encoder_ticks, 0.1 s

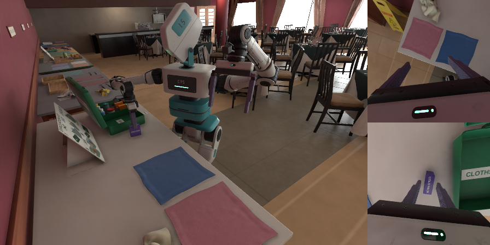R joints 71 64 -67 129 88 -100 101, 346 -256 879, 0 0 -100, -61 -80 0, 52. L joints 129 57 -87 79 -83 112 -157, 486 400 1188, 31 0 -95, 0 -100 0, 128. Torso joints 304. Base. Camera 1168 597 1500, -76 -44 -48, -48 87 -3
2858,2773,1290,3521,3046,906,3199,52,3513,2699,1055,2944,1109,3325,265,128,304,0,0,2048

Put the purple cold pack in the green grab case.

2829,2780,1275,3527,3007,936,3194,48,3513,2699,1055,2944,1109,3325,265,128,304,0,0,2048
